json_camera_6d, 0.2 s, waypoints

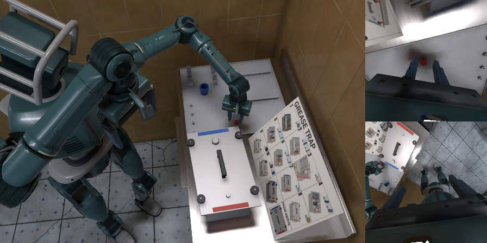R -110 7 709, 7 56 83, -59 69 -41, 110. L 224 -11 1294, 8 56 83, -93 -27 27, 36. Base. Camera 1144, -7 -56 -83
{"right": {"position": [-0.110, 0.007, 0.709], "rotation": [0.802, 0.459, -0.382, -0.593, 0.690, -0.415], "gripper": 0.110}, "left": {"position": [0.224, -0.011, 1.294], "rotation": [-0.369, 0.785, -0.497, -0.926, -0.268, 0.265], "gripper": 0.036}, "base": [0.000, 0.000, 0.000]}

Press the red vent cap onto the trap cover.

{"right": {"position": [-0.109, 0.007, 0.709], "rotation": [0.802, 0.460, -0.382, -0.593, 0.690, -0.415], "gripper": 0.110}, "left": {"position": [0.231, -0.010, 1.311], "rotation": [-0.370, 0.785, -0.497, -0.926, -0.268, 0.265], "gripper": 0.036}, "base": [0.000, 0.000, 0.000]}
